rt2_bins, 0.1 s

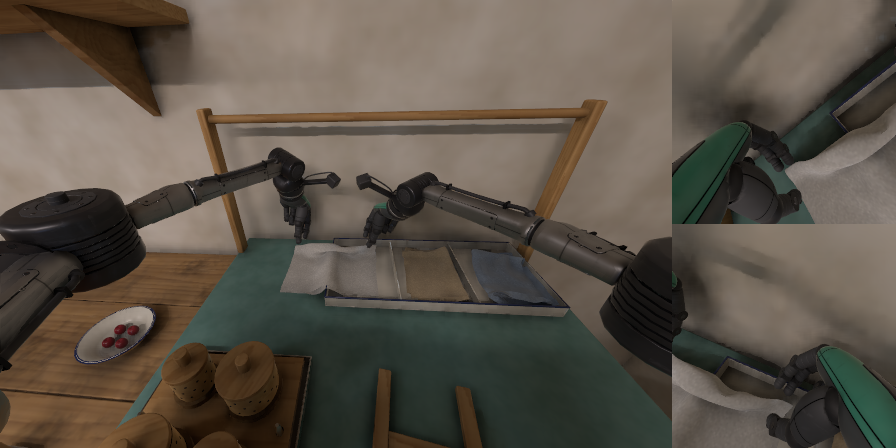R 683 56 61, -8 33 -94, 99 13 -4, 28, tips 15 25 124, 24 68 125, 7 68 125, -10 41 66, -21 39 60. L 659 243 61, -28 5 -96, -95 -13 27, 28, tips 15 -25 124, 24 -68 125, 6 -68 125, -10 -40 66, -22 -39 59. Base. Head 13 24. Camera 147 20 428, 83 20 -52, 22 -98 -3

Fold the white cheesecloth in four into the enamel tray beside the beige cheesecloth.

0 128 128 130 128 127 128 180 128 128 128 128 128 128 128 128 128 128 128 128 128 128 128 128 128 131 129 127 128 180 128 128 128 128 128 128 128 128 128 128 128 128 128 128 128 128 128 128 128 128
